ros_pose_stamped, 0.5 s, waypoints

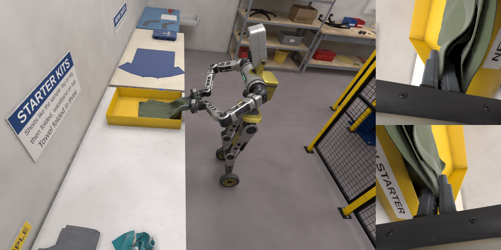R 547 -56 962, 94 12 -33, 34 0 94, 5. L 561 62 962, 93 -19 -33, -34 -4 -94, 4. Base. Camera 645 1373 2010, -8 -72 -68, -99 2 11
right_pose: {position: {x: 0.5474, y: -0.0558, z: 0.9619}, orientation: {x: 0.553, y: 0.600, z: 0.442, w: 0.372}}
right_gripper: {position: 0.0048}
left_pose: {position: {x: 0.5606, y: 0.0618, z: 0.9624}, orientation: {x: -0.546, y: 0.604, z: -0.469, w: 0.342}}
left_gripper: {position: 0.0036}
base: {forward: 0.0000, left: 0.0000, turn_left: 0.000}

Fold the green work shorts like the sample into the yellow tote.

right_pose: {position: {x: 0.4954, y: -0.0543, z: 0.9484}, orientation: {x: 0.519, y: 0.572, z: 0.481, w: 0.415}}
right_gripper: {position: 0.0000}
left_pose: {position: {x: 0.5138, y: 0.0640, z: 0.9450}, orientation: {x: -0.517, y: 0.574, z: -0.483, w: 0.412}}
left_gripper: {position: 0.0048}
base: {forward: -0.0002, left: 0.0000, turn_left: 0.000}
